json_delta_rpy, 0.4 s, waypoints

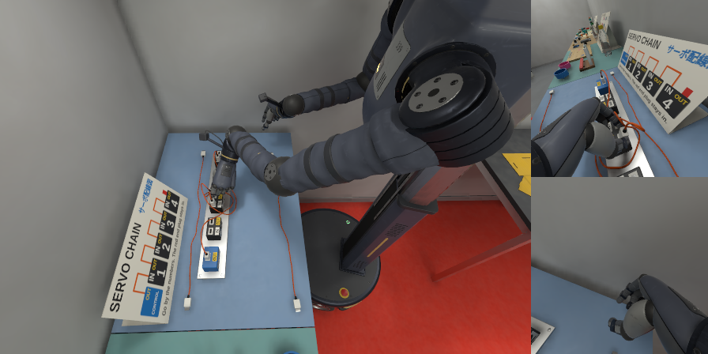R 436 -225 859, 39 11 -91, 27 -96 0, 17, tips 15 25 124, 15 69 126, 6 43 74, -10 40 66, -21 39 59. L 543 110 801, 40 12 -91, 26 -96 -1, 5, tips 15 -32 125, 16 -60 126, 6 -45 63, -10 -43 56, -22 -42 51. Base. Camera 256 541 1560, 13 -58 -81, -97 -24 2

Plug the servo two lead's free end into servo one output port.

{"right": {"position": {"x": 0.1, "y": 0.0, "z": -0.3}, "thumb": {"thumb_x": -0.3, "thumb_y": 0.0, "thumb_z": 0.0}, "index": {"index_x": -0.2, "index_y": 0.2, "index_z": 0.0}, "middle": {"middle_x": -0.1, "middle_y": 0.0, "middle_z": 0.1}, "ring": {"ring_x": 0.0, "ring_y": 0.1, "ring_z": -0.1}, "little": {"little_x": 0.0, "little_y": 0.1, "little_z": -0.7}}, "left": {"position": {"x": -10.2, "y": -3.3, "z": -2.3}, "rotation": {"roll": -0.2, "pitch": 0.3, "yaw": 0.0}, "grip": 0.00, "thumb": {"thumb_x": 3.5, "thumb_y": -32.1, "thumb_z": -13.6}, "index": {"index_x": 5.5, "index_y": 31.7, "index_z": -15.6}, "middle": {"middle_x": -0.5, "middle_y": -0.2, "middle_z": 0.5}, "ring": {"ring_x": -0.1, "ring_y": -0.2, "ring_z": -0.2}, "little": {"little_x": 0.3, "little_y": 0.0, "little_z": -0.1}}}
